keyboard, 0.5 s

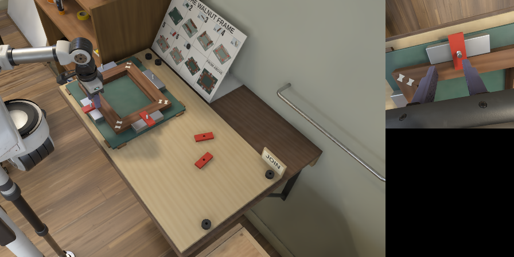R -312 926 853, 0 100 1, -62 -1 79, 41. Base. Camera 1028, 4 78 62, 100 -5 0

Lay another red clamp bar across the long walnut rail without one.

> d118 r2 s57 q3
